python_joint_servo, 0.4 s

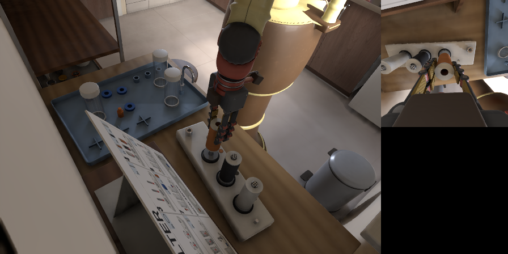R joints -31 24 37 87 0 32 37, 516 288 172, -1 0 -100, -12 -99 0, 41. Torso joints 379. Base. Camera 873 583 720, -42 -48 -77, -81 58 8
arm.servo_j([-0.533, 0.422, 0.654, 1.513, 0.004, 0.554, 0.648])
arm.gripper.move(0.041)
torso.move(0.379)
base.move(0.000, 0.000, 0.000)

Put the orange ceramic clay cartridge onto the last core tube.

arm.servo_j([-0.533, 0.484, 0.678, 1.482, 0.005, 0.495, 0.647])
arm.gripper.move(0.034)
